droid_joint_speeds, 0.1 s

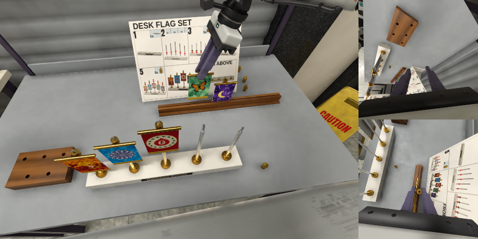R joints 102 34 -110 72 -59 70 -58, 572 -160 183, 1 34 -94, 100 -3 0, 22. L joints 84 93 -78 97 123 -68 -51, 462 411 263, 42 -53 -74, 78 62 0, 51. Torso joints 353. Base. Head -10 55. Camera 141 -12 551, 56 -10 -82, -17 -99 0

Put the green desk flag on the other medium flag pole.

[0.37, 0.20, 0.08, 0.53, 0.01, 0.18, 0.41, 1.00, 0.00, -0.02, 0.00, -0.02, 0.00, 0.00, -0.01, 0.60, 0.000, 0.000, 0.000, 0.00, 0.00, 0.00]
